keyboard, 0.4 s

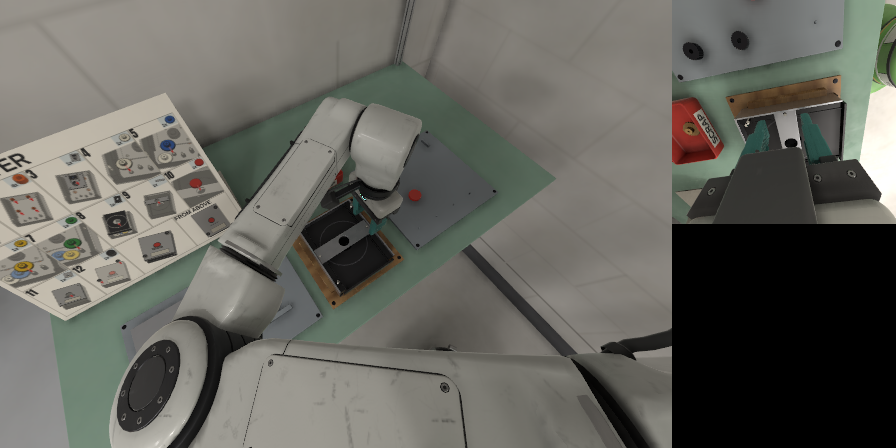R 68 466 240, 0 100 0, 56 0 -83, 47. Base. Head -34 64. Camera 542, 0 90 44, 100 0 0

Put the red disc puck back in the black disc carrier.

> d64 w48 x5
